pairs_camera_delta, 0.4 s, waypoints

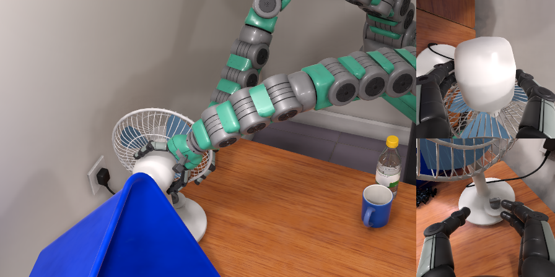R -53 103 1959, -46 88 -11, -71 -30 64, 54, tips 0 -36 146, 12 35 147, -12 35 147. L -130 83 1740, -67 47 58, -69 -69 -24, 102, tips 0 61 146, 12 -58 147, -12 -58 147. Camera 1481, -8 -74 -67

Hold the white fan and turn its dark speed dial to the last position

R: position x=+17 y=-34 z=+5 rotation rx=+0.0 ry=-0.1 rz=-0.2 grip=+15 thumb thumb_x=+0 thumb_y=-7 thumb_z=+0 index index_x=+0 index_y=+8 index_z=+0 middle middle_x=+0 middle_y=+8 middle_z=+0 | L: position x=+20 y=-14 z=-18 rotation rx=+0.0 ry=-0.1 rz=+0.0 grip=+24 thumb thumb_x=+0 thumb_y=+14 thumb_z=+0 index index_x=+0 index_y=-15 index_z=+0 middle middle_x=+0 middle_y=-15 middle_z=+0
